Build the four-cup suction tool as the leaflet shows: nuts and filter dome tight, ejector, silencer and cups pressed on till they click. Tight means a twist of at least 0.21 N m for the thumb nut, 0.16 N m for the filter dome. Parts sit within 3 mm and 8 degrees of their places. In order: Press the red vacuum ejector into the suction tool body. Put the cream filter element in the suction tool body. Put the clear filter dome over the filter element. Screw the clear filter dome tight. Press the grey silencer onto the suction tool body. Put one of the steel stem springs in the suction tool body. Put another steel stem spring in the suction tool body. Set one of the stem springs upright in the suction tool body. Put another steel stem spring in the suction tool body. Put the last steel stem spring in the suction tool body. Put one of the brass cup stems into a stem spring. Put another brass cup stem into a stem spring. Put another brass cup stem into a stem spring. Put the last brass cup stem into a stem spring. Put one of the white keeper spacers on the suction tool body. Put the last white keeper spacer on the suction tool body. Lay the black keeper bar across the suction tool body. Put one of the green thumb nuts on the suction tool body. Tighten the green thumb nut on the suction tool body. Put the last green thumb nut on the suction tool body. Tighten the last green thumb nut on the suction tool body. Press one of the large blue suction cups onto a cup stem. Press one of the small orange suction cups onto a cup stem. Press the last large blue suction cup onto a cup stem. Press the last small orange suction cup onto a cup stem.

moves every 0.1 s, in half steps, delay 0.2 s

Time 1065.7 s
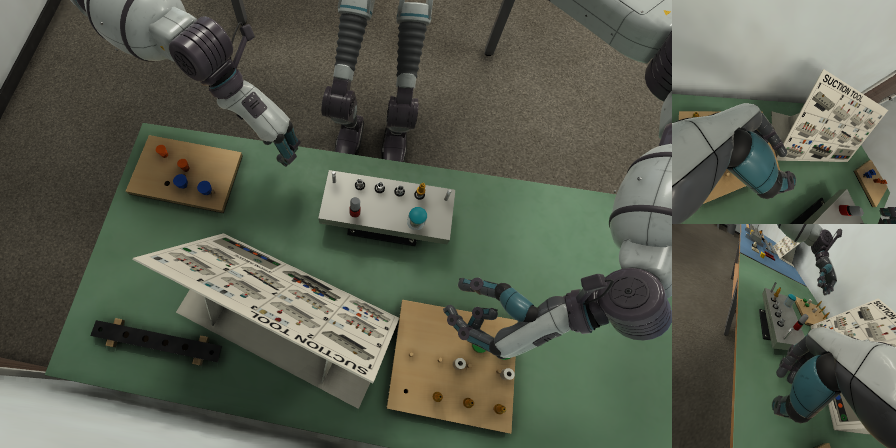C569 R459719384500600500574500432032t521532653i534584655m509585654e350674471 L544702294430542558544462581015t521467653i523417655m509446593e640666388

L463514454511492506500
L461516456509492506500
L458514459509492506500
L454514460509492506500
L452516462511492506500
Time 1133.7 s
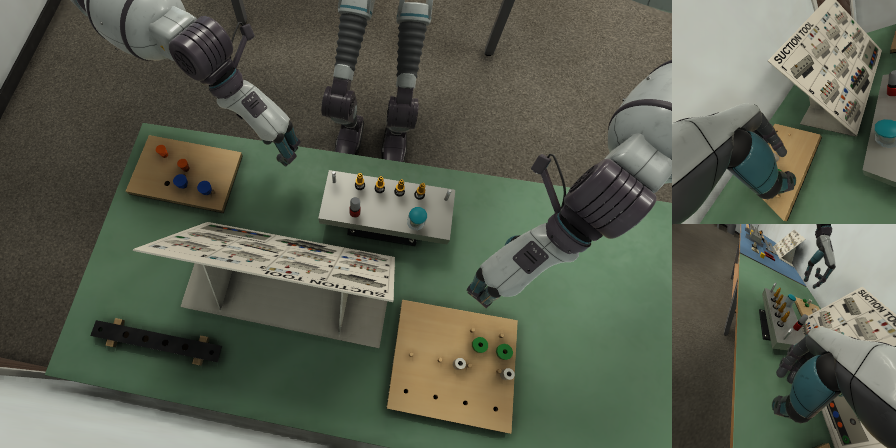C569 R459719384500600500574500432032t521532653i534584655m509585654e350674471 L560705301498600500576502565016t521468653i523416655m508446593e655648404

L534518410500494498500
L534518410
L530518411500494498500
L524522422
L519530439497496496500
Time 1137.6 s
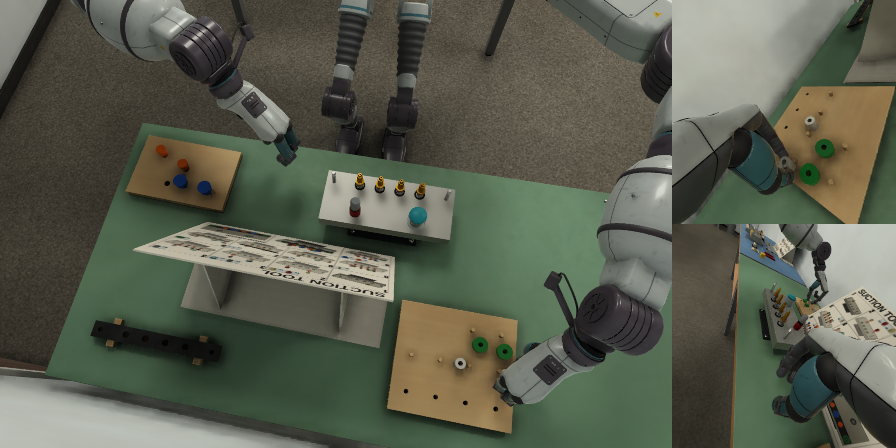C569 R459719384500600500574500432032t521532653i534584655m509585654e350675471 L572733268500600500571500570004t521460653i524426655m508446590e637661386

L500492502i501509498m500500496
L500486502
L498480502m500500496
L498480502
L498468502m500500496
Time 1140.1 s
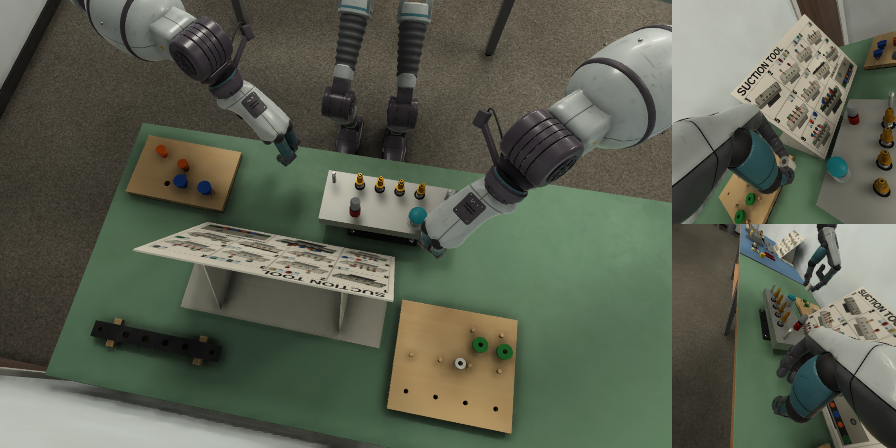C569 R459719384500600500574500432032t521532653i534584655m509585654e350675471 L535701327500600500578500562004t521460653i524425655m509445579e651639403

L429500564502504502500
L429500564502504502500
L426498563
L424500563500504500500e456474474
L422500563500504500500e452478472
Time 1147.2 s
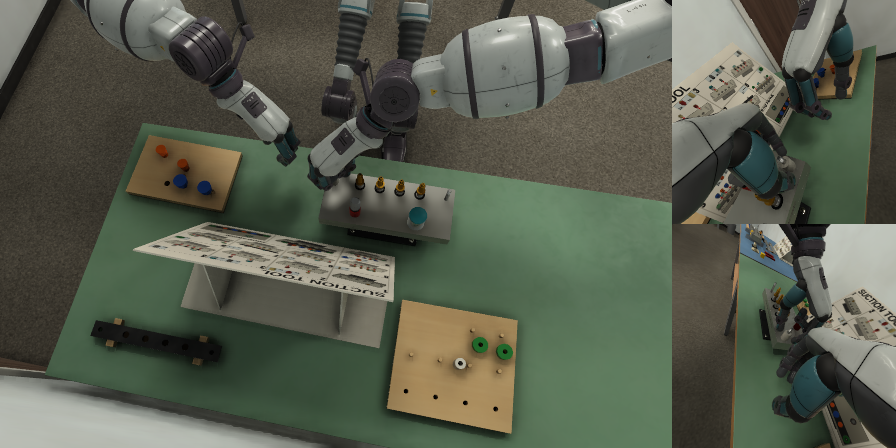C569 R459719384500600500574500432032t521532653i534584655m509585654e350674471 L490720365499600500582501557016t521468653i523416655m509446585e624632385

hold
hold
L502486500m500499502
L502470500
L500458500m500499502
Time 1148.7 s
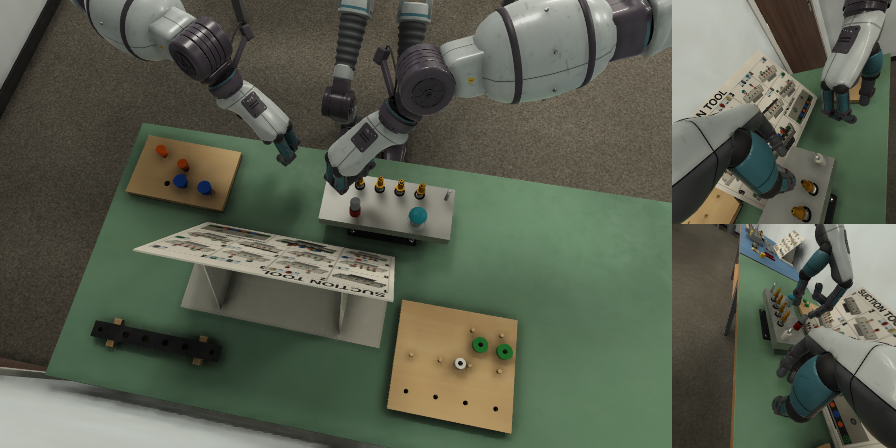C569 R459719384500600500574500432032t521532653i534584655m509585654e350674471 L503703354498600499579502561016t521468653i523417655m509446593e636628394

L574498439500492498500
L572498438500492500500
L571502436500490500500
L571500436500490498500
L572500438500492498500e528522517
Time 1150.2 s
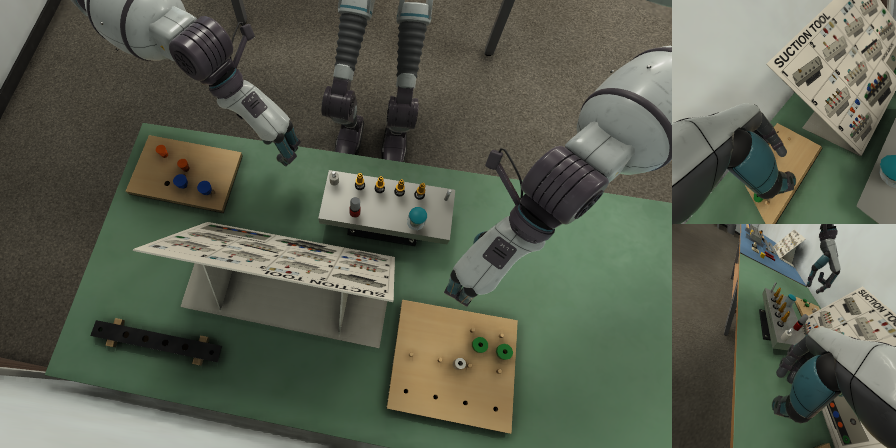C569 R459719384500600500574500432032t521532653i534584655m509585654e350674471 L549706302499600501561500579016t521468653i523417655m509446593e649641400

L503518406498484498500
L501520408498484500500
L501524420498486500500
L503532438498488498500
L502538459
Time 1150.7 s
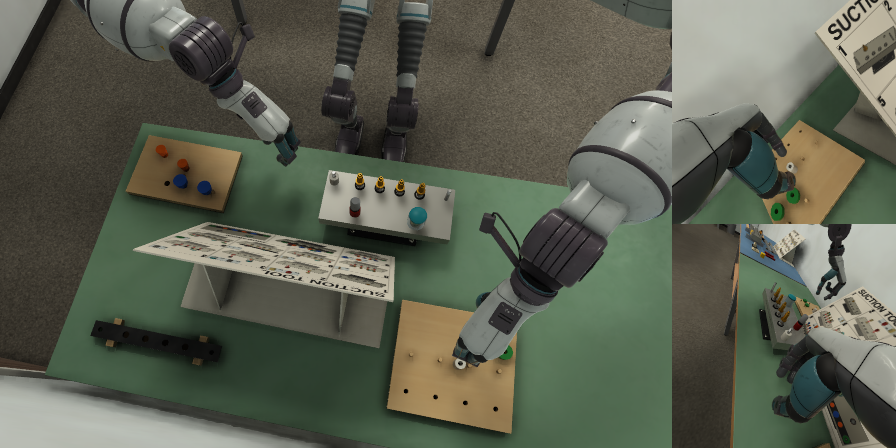C569 R459719384500600500574500432032t521532653i534584655m509585654e350675471 L550712278499600501550499587016t521467653i523417655m509446593e635642389

L501542475
L502544487
L501546494498500500500
L499542494
L499536496
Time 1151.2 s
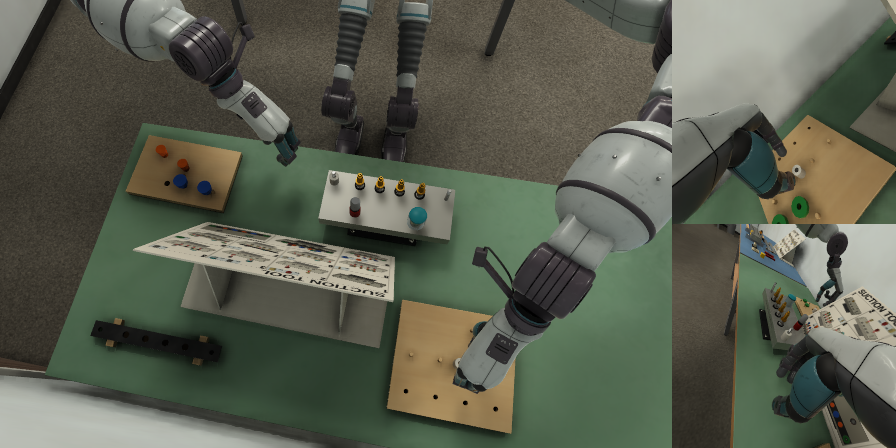C569 R459719384500600500574500432032t521532653i534584655m509585654e350675471 L550721273500600500548499588016t521467653i523417655m509446593e631646385

L500522498
hold
L500500500
hold
hold
L500510500
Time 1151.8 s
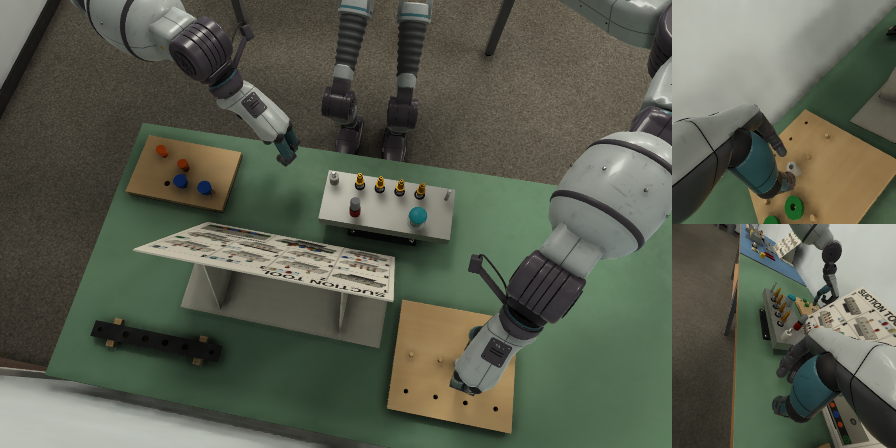C569 R459719384500600500574500432032t521532653i534584655m509585654e350675471 L550726273500600500548500588016t521467653i523417655m509446593e631648384

L498520502
L498528502
L498526500
L500522500
L500514500
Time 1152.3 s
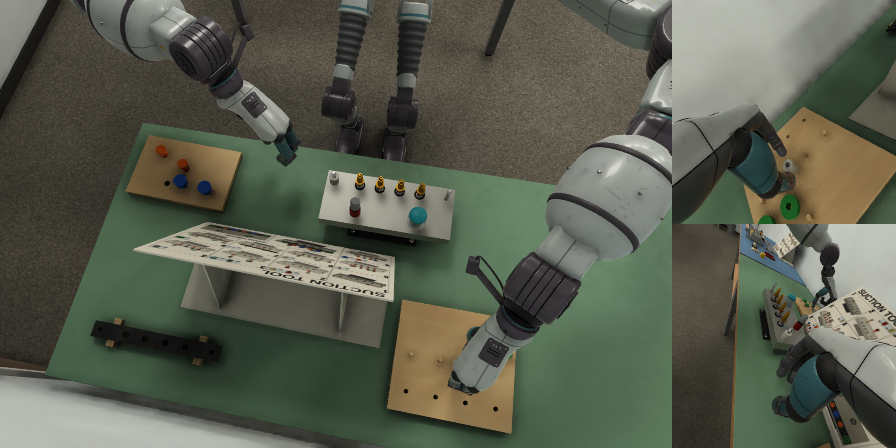C569 R459719384500600500574500432032t521532653i534584655m509585654e350675471 L550731273500600500548500588016t521467653i523417655m509446593e630649384

hold
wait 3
Lt500498500i500501500
Lt500495500i500504500
Lt500495500
Lt500495500i500504500
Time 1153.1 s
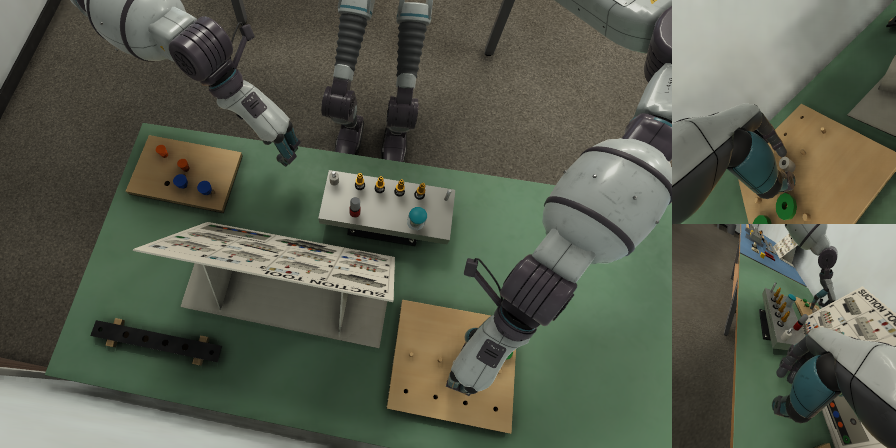C569 R459719384500600500574500432032t521532653i534584655m509585654e350675471 L550733273500600500548500588013t521466653i523418655m509446593e630650383

Lt500495500i500504500
Lt500496500i500504500
Lt500496500i501504500
Lt500499500i500501500
Lt500496499i500503499m500500499
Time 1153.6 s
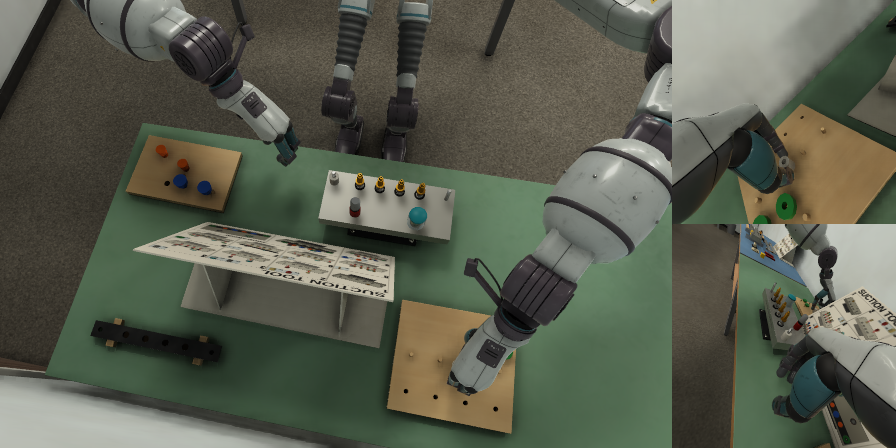C569 R459719384500600500574500432032t521532653i534584655m509585654e350675471 L550733273500600500548500588005t521460654i524423655m509446593e630650383

Lt501493498i501507498m500500496
Lt501491497i502509497
Lm500500496
Lt500491498i501509498m500500496
Lm500500496
Lt501491498m500500496
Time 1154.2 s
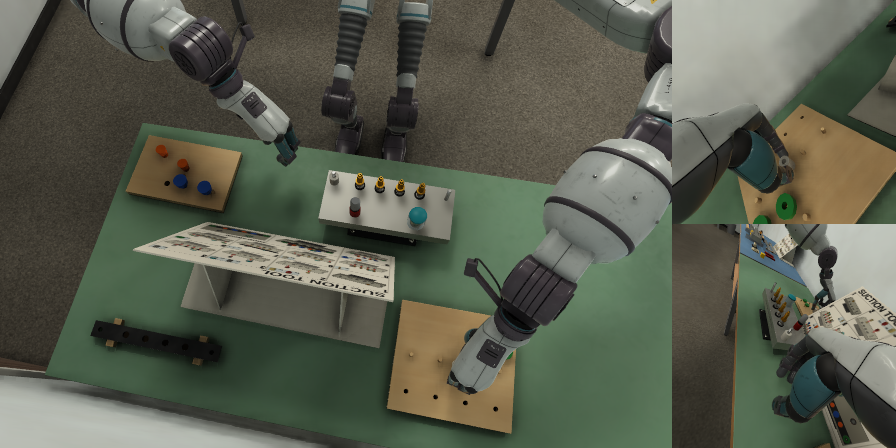C569 R459719384500600500574500432032t521532653i534584655m509585654e350675471 L550733273500600500548500588003t522458653i524424654m509446588e630650383

Lm500500496
L500496500e504506501
L498490500m500500496
L498484500
L498484502
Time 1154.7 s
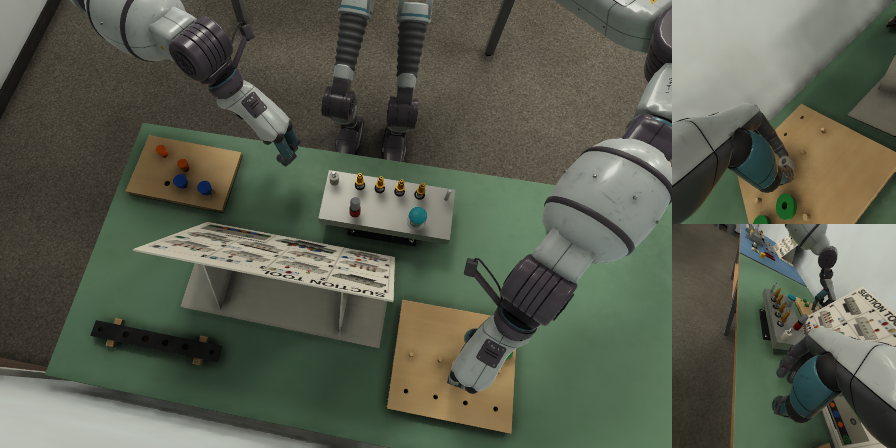C569 R459719384500600500574500432032t521532653i534584655m509585654e350674471 L550732273500600500548500588003t521458653i524424655m509446583e631651383

L498474502m500499498
L498460502
L500442510
L500426520
L500428541500504500500
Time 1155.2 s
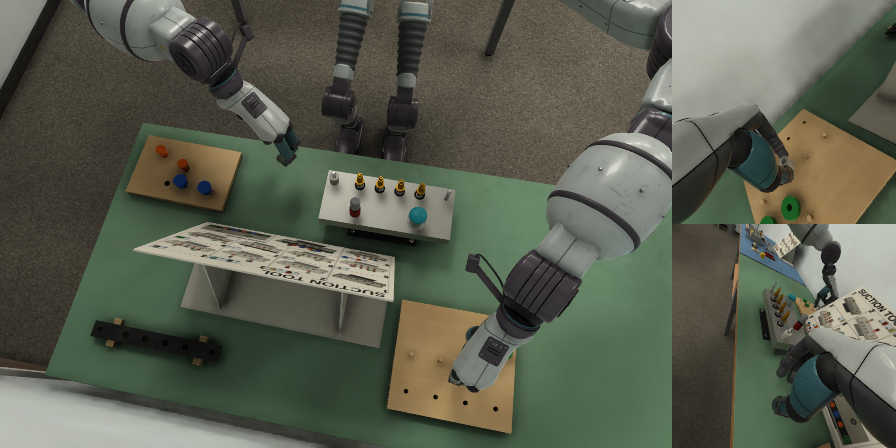C569 R459719384500600500574500432032t521532653i534584655m509585654e350674471 L549725273500600500548500588003t521458653i524424655m509445579e632647385

L500442565500508500500
L503464583502512500500
L507474590502514500500e558496546
L507480592502514500500
L505482593502514500500
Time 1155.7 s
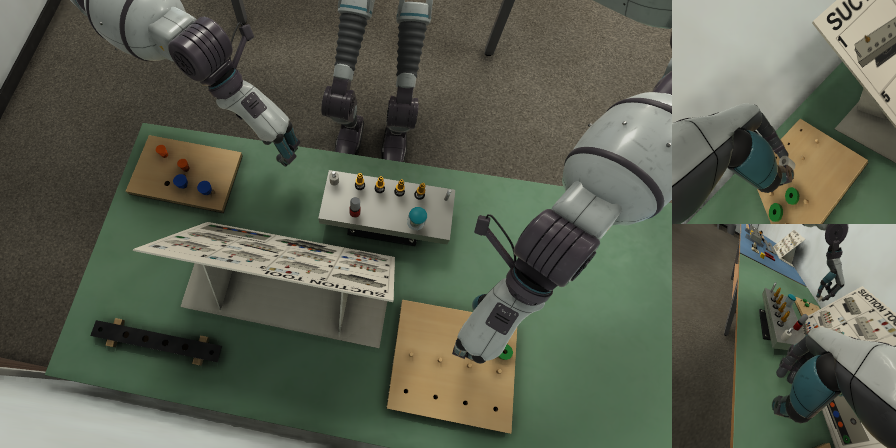C569 R459719384500600500574500432032t521532653i534584655m509585654e350674471 L550711288500600500553500585003t521458653i524424655m509445579e642641394

L503480593502514500500
L504480595502514502500
L502482595502514502500
L504484595502514500500e545514546
L502488595502516500500
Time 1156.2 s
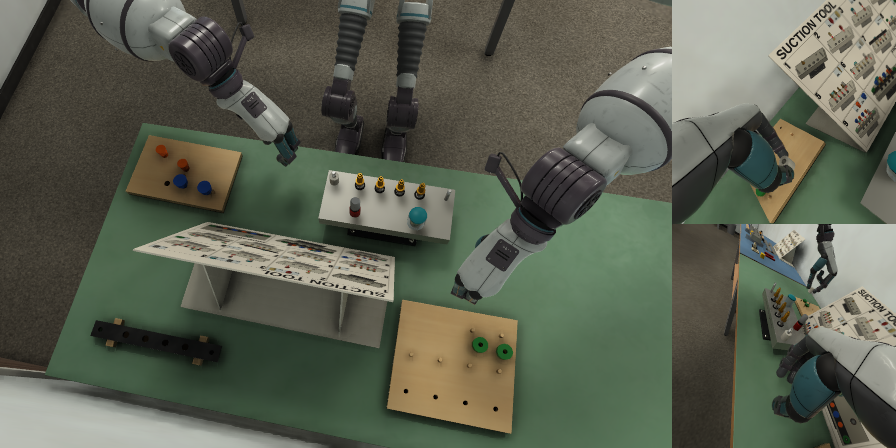C569 R459719384500600500574500432032t521532653i534584655m509585654e350674471 L551706311500600499562501578003t521458653i524424655m509445579e655641407

L500490596502516500500
L498492596502516500500
L498496596504516499500
L497496594504516501500
L499496590502516502500
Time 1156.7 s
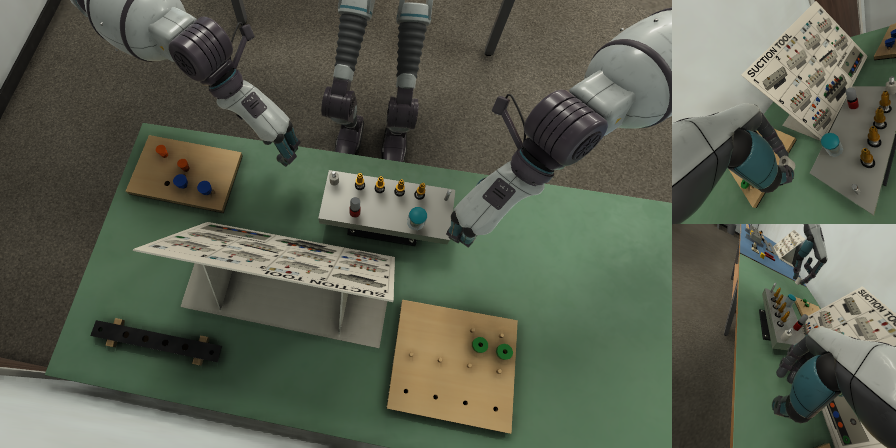C569 R459719384500600500574500432032t521532653i534584655m509585654e350675471 L551703335500600499572501569003t521458653i524424655m509445579e665644418

L496500576502514500500e526522530
L490506557502510500500
L488514533
L488520512
L493520503
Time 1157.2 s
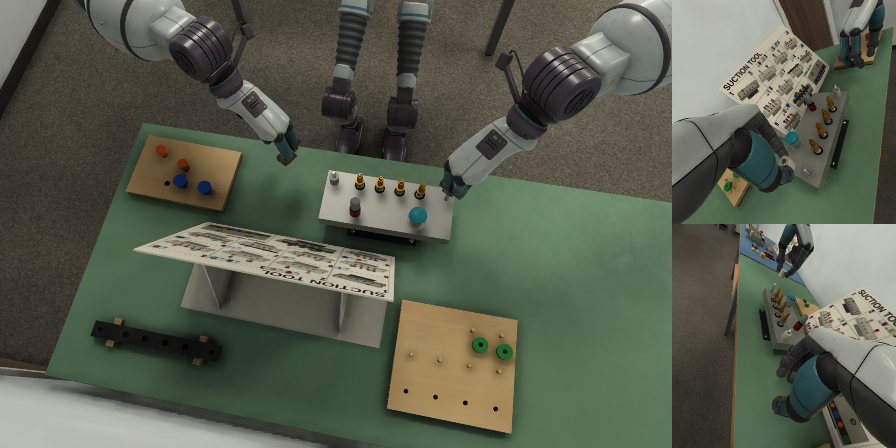C569 R459719384500600500574500432032t521532653i534584655m509585654e350675471 L549703354500600499579501561003t521458653i524424655m509445579e671648425

L496518499
L500514500
hold
L500502500
hold
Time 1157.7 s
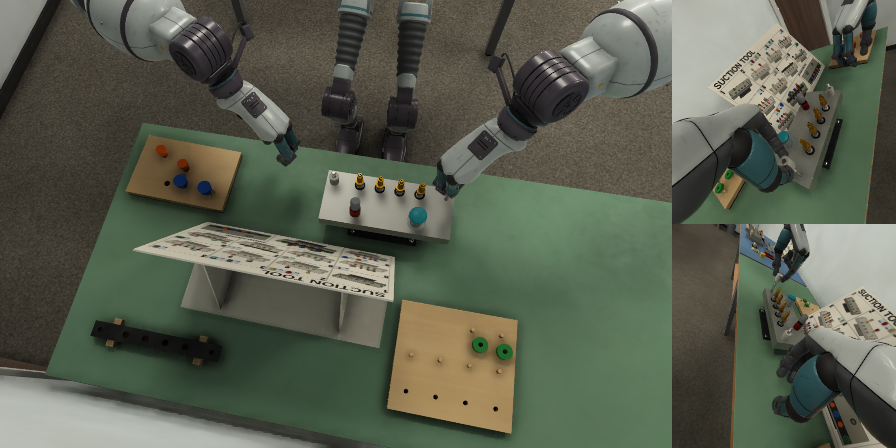C569 R459719384500600500574500432032t521532653i534584655m509585654e350675471 L548707355500600500579500561003t521458653i524424655m509445579e670649424

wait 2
L500502498
L502504498
L502504500500500502500
L502502500
L500502500
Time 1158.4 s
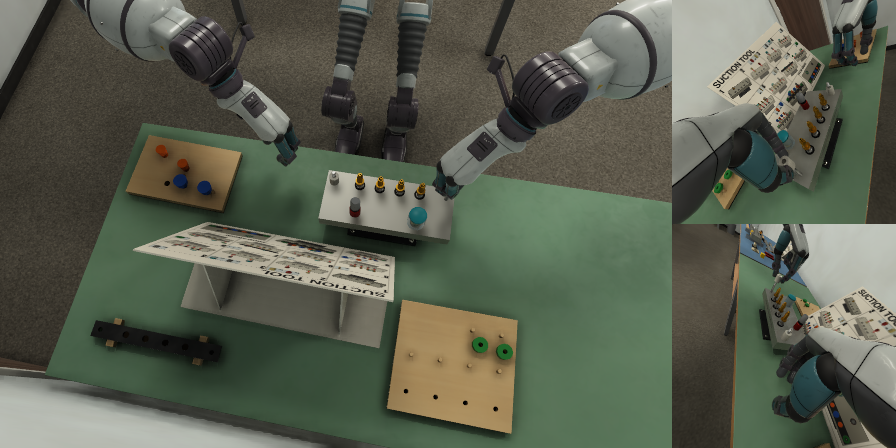C569 R459719384500600500574500432032t521532653i534584655m509585654e350675471 L548708354500600500579500561003t521458653i524424655m509445579e670649424

L500502500
L500502500498500502500
hold
hold
hold
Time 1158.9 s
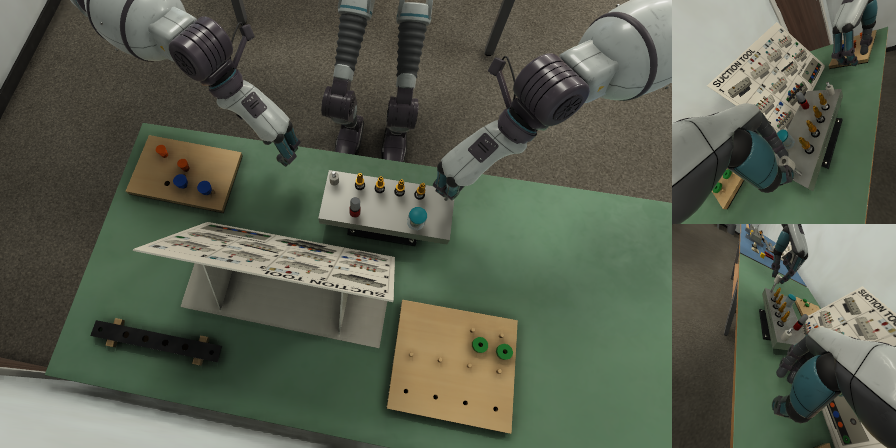C569 R459719384500600500574500432032t521532653i534584655m509585654e350675471 L548708354498600499579502561003t521458653i524424655m509445579e671650424

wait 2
L500502500
hold
L500504502
hold
L500504500
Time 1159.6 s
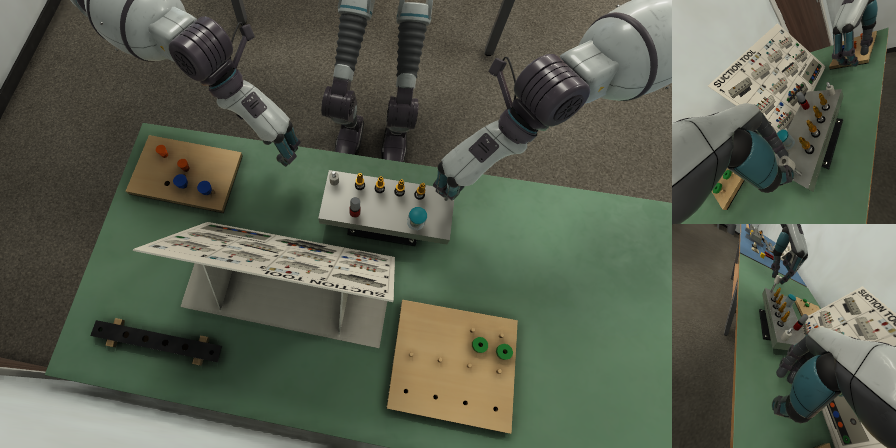C569 R459719384500600500574500432032t521532653i534584655m509585654e350675471 L548709354498600499579502561003t521458653i524424655m509445579e671650424

hold
L500504500
hold
L500504500
hold
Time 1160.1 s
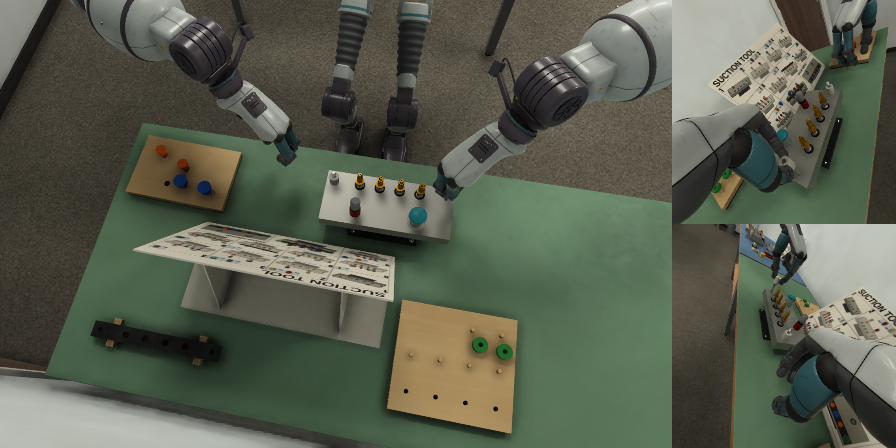C569 R459719384500600500574500432032t521532653i534584655m509585654e350675471 L548710354498600499579502561003t521458653i524424655m509445579e671650424

L500504500
hold
hold
hold
L502506500
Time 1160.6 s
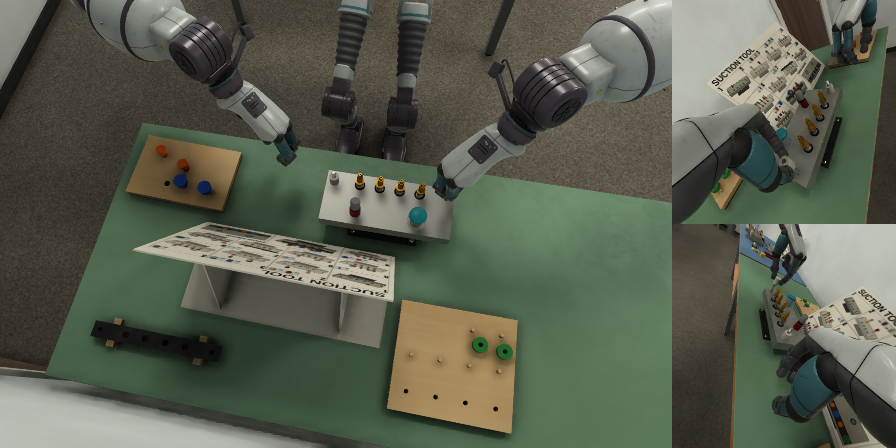C569 R459719384500600500574500432032t521532653i534584655m509585654e350675471 L548710354498600499579502561003t521458653i524424655m509445579e671650424

L502512500
L502516500
L500514500
L500516500
L500516500
L502516500
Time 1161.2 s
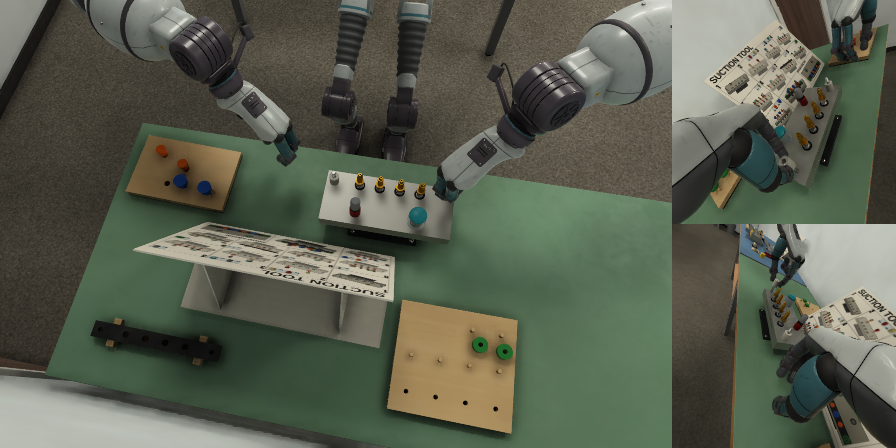C569 R459719384500600500574500432032t521532653i534584655m509585654e350675471 L549713354498600499579502561003t521458653i524424655m509445579e671651424

L500516500
L500516500
L500516500
L500514500
L498512500
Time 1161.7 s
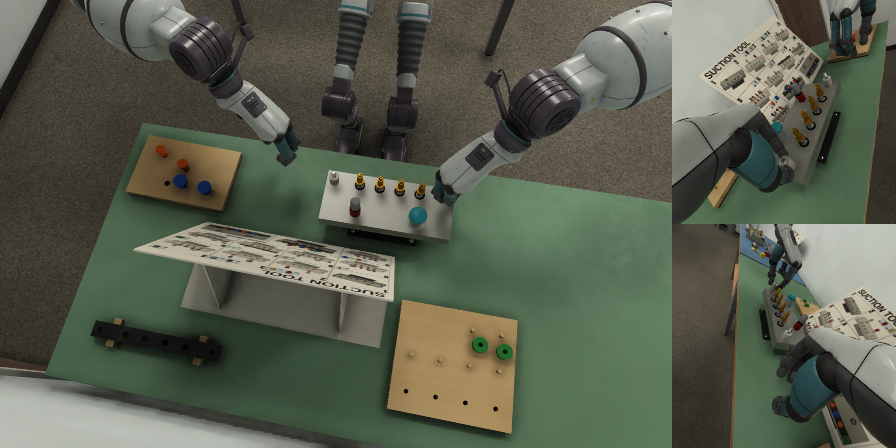C569 R459719384500600500574500432032t521532653i534584655m509585654e350675471 L549717354498600499579502561003t522458653i524424655m509445579e671652424

L498508500
L500504500
hold
hold
hold
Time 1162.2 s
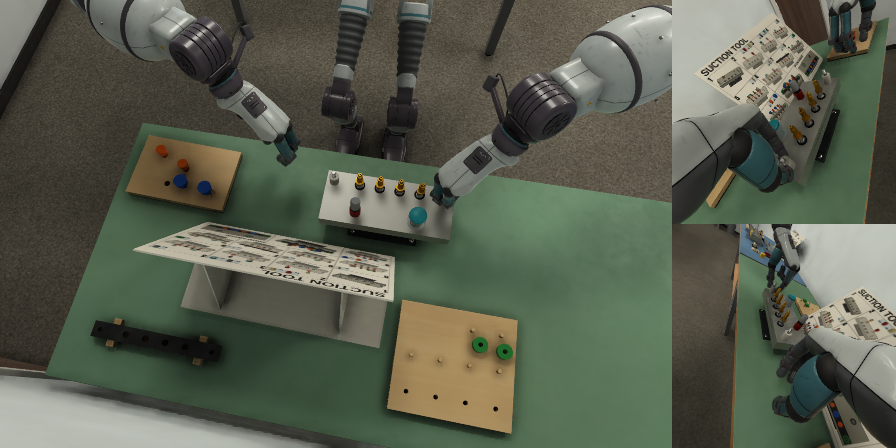C569 R459719384500600500574500432032t521532653i534584655m509585654e350675471 L548719354498600499579502561003t522458653i524424655m509445579e671652424

Lt501496499i501505499
Lt500501500i500501500
Li500499500
hold
Lt500501500i500499500
Li500499500
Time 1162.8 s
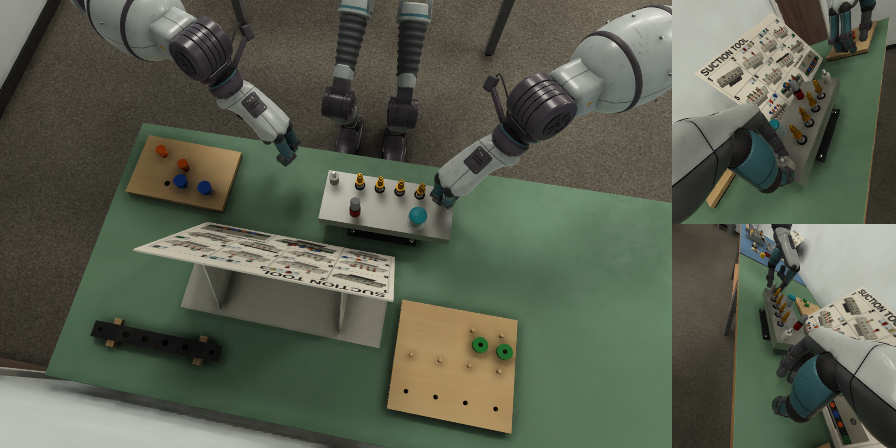C569 R459719384500600500574500432032t521532653i534584655m509585654e350675471 L548719354498600499579502561006t522460653i523422655m509445579e671652424

Lt500505500i499495500m500500501
Lt500508500i499493500m500503504
Li499495500m500501509
Lt500504500
Lm500499506
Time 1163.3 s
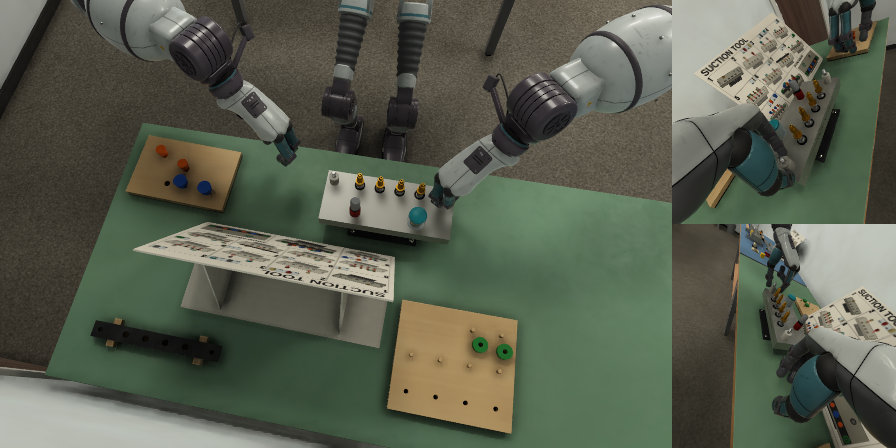C569 R459719384500600500574500432032t521532653i534584655m509585654e350675471 L548719354498600499579502561015t522467653i523416655m509447583e671652424

hold
Lm500500503
Lm500500503
hold
Lm499499503
hold
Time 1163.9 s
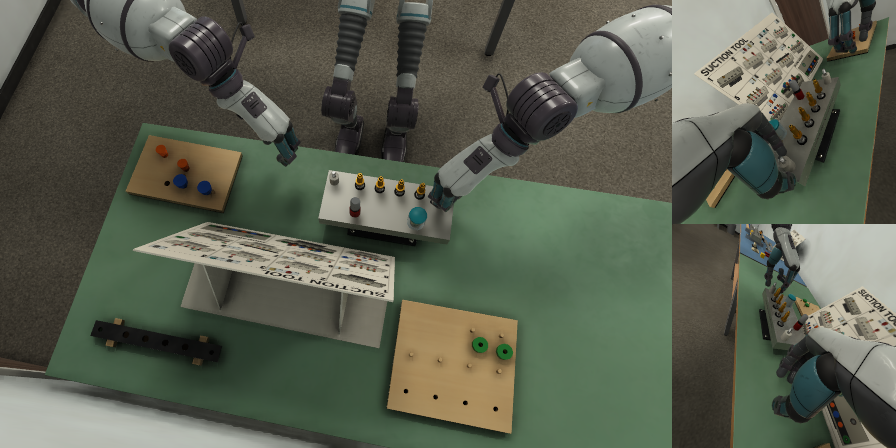C569 R459719384500600500574500432032t521532653i534584655m509585654e350675471 L548719354498600499579502561016t521468653i523416655m509446591e671652424

hold
L500488500
L500474500
L500462500
L500460500e500496502
L504460499500502500500
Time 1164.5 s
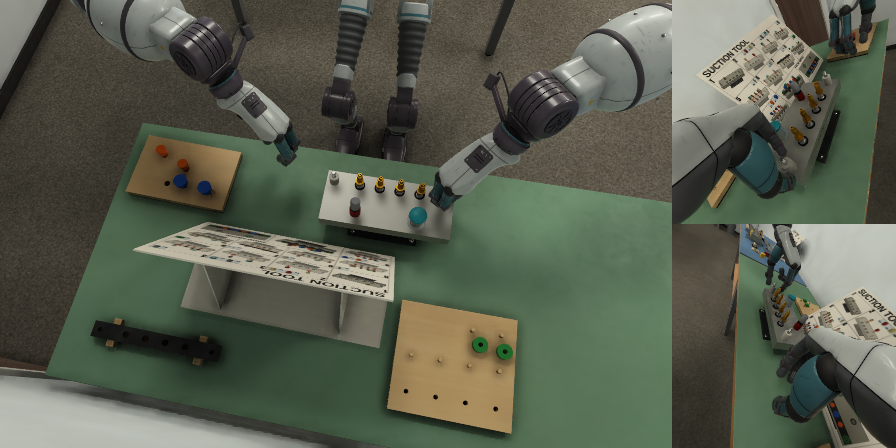C569 R459719384500600500574500432032t521532653i534584655m509585654e350675471 L549716354498600499579502561017t521468653i523416655m508445593e671651424

L512466498502504500500
L531478492500512498500
L549490489500520498500
L563498486500524500500
L566500485502524500500
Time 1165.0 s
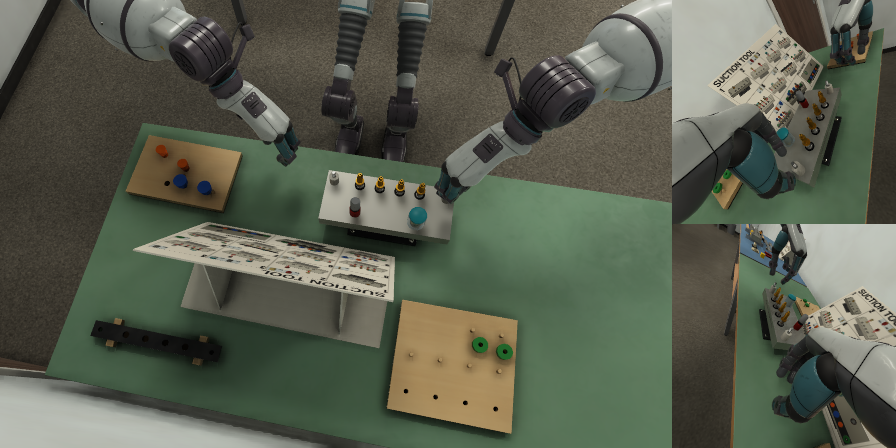C569 R459719384500600500574500432032t521532653i534584655m509585654e350674471 L552708353499600499582502557017t521468653i523416655m508445593e673652428

L568500485502526498500
L566500485502526498500
L566500485502524498500
L564502484502524498500
L552502486500520498500
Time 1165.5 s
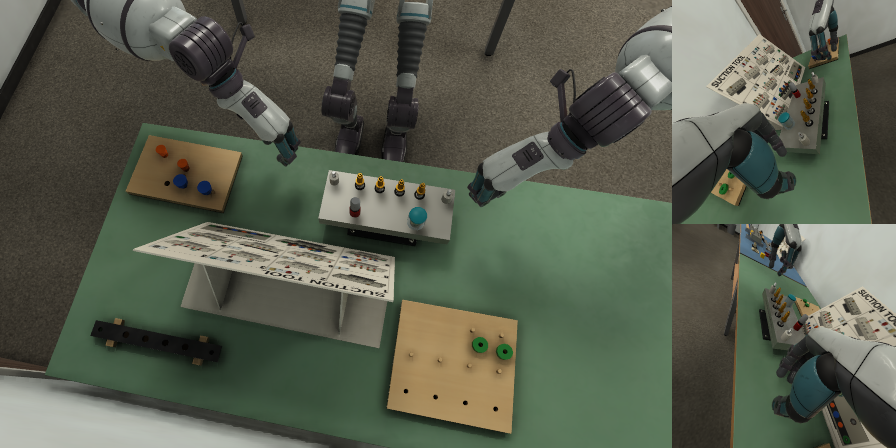C569 R459719384500600500574500432032t521532653i534584655m509585654e350674471 L569708350499600500593501537017t521468653i523416655m508445593e677658434

L537500491500514498500
L519498494
hold
L500500500502500500500
Le500508498
